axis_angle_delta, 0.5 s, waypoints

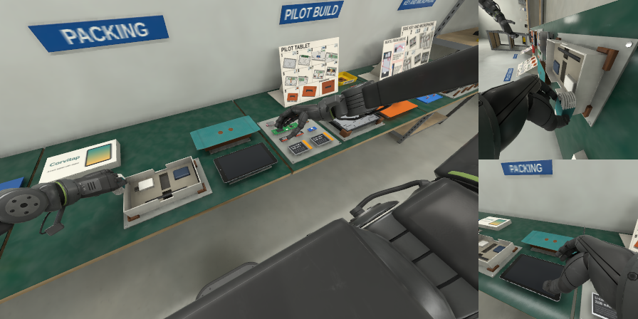R 422 -333 191, 0 64 -77, 100 0 0, 50, tips 13 8 105, 18 71 106, 3 71 105, -10 71 102, -23 73 92. L 531 209 82, 66 -5 -75, 8 100 0, 15, tips 13 -20 104, 13 -58 105, 6 -38 52, -9 -36 47, -18 -35 43. Base. Camera 122 -33 527, 58 -27 -77, -43 -91 0

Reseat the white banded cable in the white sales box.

right position: 0.0 0.0 0.0; rotation: 1.00 -0.03 0.03 0.1; gripper: 5.0; thumb: 0.0 0.0 0.0; index: 0.0 -0.1 0.0; middle: 0.0 0.0 0.0; ring: 0.0 0.0 0.0; little: 0.0 0.0 0.0
left position: -1.1 -11.6 -0.7; rotation: -0.17 -0.08 0.98 5.2; gripper: 0.0; thumb: 0.1 -1.5 -0.4; index: 0.2 1.5 -0.4; middle: 0.0 0.0 0.0; ring: 0.0 0.0 0.0; little: 0.0 0.0 0.0
base: 0.0 0.0 0.0
